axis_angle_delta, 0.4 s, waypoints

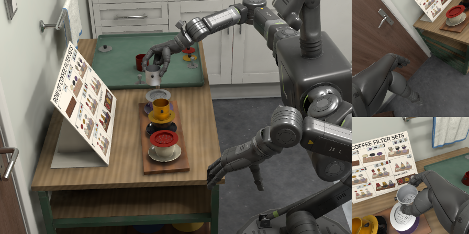R 528 -313 171, 41 57 -71, 81 -59 0, 52, tips 16 9 124, 24 76 125, 6 76 125, -10 43 56, -22 42 51. L 352 418 243, 0 0 -100, -94 34 0, 96, tips 15 12 123, 21 -106 124, 4 -106 125, -13 -107 122, -28 -104 102. Base. Camera 564 1388 1099, -6 -83 -56, -100 8 -2

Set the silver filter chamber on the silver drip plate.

right position: -1.4 4.1 -2.2; rotation: -0.02 0.01 1.00 8.8; gripper: 3.7; thumb: 0.0 1.3 -0.1; index: -0.1 -0.7 -0.1; middle: 0.0 -0.6 -0.1; ring: 0.0 0.0 0.0; little: 0.0 0.0 0.0
left rotation: 0.99 0.06 0.08 0.1
base: 0.0 0.0 0.0
